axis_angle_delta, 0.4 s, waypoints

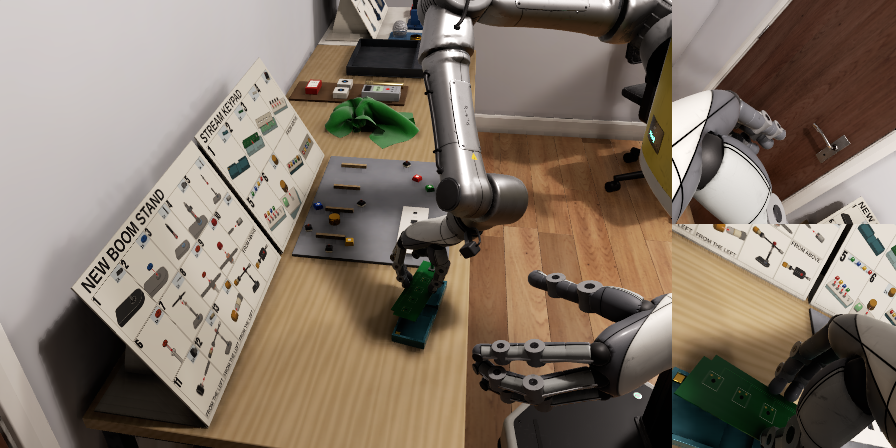R 506 46 65, 2 -2 -100, 90 -43 3, 31, tips 14 24 134, 26 70 136, 7 73 136, -12 46 60. L 439 467 387, 84 -51 -20, -50 -86 10, 104, tips 9 10 133, 25 -112 135, 6 -113 135, -11 -113 131. Base. Camera 558 898 794, 9 -81 -58, -100 -8 -3

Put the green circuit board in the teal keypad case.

right position: -0.3 1.4 -2.1; rotation: 0.03 0.02 1.00 7.2; gripper: 1.6; thumb: 0.1 1.1 -0.2; index: -0.1 -0.6 -0.2; middle: 0.0 -0.5 -0.1; ring: 0.0 0.0 0.0
left position: 0.0 0.0 0.0
base: 0.0 0.0 0.0
